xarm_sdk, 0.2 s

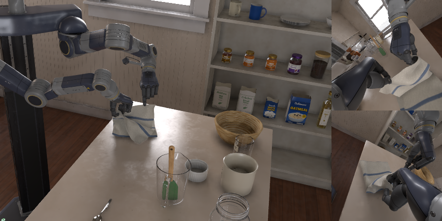R 336 322 111, 0 -1 -100, -38 93 -1, 0, tips 18 38 106, 19 51 108, 6 45 62, -10 43 56, -22 42 51. L 335 441 156, 24 -11 -97, -89 38 -26, 0, tips 15 -41 126, 16 -54 126, 6 -45 63, -10 -43 56, -22 -42 51. Camera 1602 -218 904, -75 46 -48, 48 87 7
right.set_servo_cartesian([336.0, 322.2, 111.1, -179.6, -0.1, -157.8])
right.set_gripper_position(0)
right.move_thumb(17.8, 38.5, 106.2)
right.move_index(19.4, 50.9, 107.7)
right.move_middle(6.3, 45.0, 62.4)
right.move_ring(-10.4, 43.1, 55.8)
right.move_little(-21.9, 42.0, 51.2)
left.set_servo_cartesian([335.5, 441.4, 155.9, -164.8, -0.2, -112.9])
left.set_gripper_position(0)
left.move_thumb(14.8, -40.8, 125.7)
left.move_index(16.2, -53.5, 126.2)
left.move_middle(6.1, -44.8, 62.9)
left.move_ring(-9.9, -42.9, 55.7)
left.move_little(-22.0, -41.9, 51.1)

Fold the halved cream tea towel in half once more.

right.set_servo_cartesian([337.1, 322.1, 115.3, -179.6, -0.1, -157.8])
right.set_gripper_position(3)
right.move_thumb(20.7, 61.0, 90.2)
right.move_index(24.6, 30.0, 90.6)
right.move_middle(6.3, 44.7, 63.1)
right.move_ring(-10.7, 43.5, 55.6)
right.move_little(-21.5, 42.0, 51.2)
left.set_servo_cartesian([340.1, 440.3, 159.9, -164.8, -0.2, -112.9])
left.move_thumb(20.9, -87.2, 98.4)
left.move_index(26.6, -8.6, 95.7)
left.move_middle(6.1, -44.4, 63.5)
left.move_ring(-10.3, -42.4, 56.2)
left.move_little(-21.5, -41.2, 51.4)
